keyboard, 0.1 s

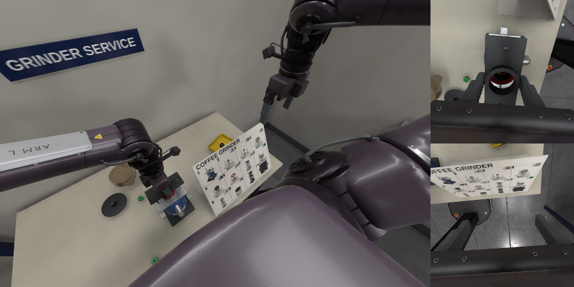R 192 287 365, 0 100 0, 79 0 62, 110. L -192 520 219, 0 100 0, 62 0 -78, 57. Base. Camera 751, 0 77 63, 100 0 0

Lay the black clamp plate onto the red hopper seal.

L> a1 s1 x10
